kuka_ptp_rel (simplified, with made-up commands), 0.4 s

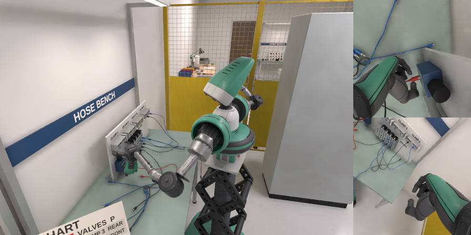R joints 115 114 -76 111 111 -92 -22, 286 -481 380, 0 0 -100, 90 43 0, 10, tips 18 29 106, 17 65 108, 7 44 74, -10 41 66, -21 39 59. L joints 20 55 -22 103 55 -71 156, 531 300 84, 68 -54 -50, 23 -49 84, 11, tips 17 -29 107, 18 -65 108, 6 -44 73, -10 -41 64, -22 -39 57. Torso joints 338. Base. Camera -275 1049 886, 46 -79 -40, -87 -50 -1

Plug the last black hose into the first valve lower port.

R: PTP_REL {A1 -0.03, A2 -0.17, A3 -0.02, A4 -0.16, A5 -0.03, A6 0.00, A7 0.01}
R: GRIP(10.7)
L: PTP_REL {A1 -1.86, A2 8.94, A3 1.11, A4 5.99, A5 7.22, A6 -1.36, A7 -12.30}
L: GRIP(10.8)
L: SET_ring({ring_x 0.1, ring_y 0.6, ring_z 2.4})
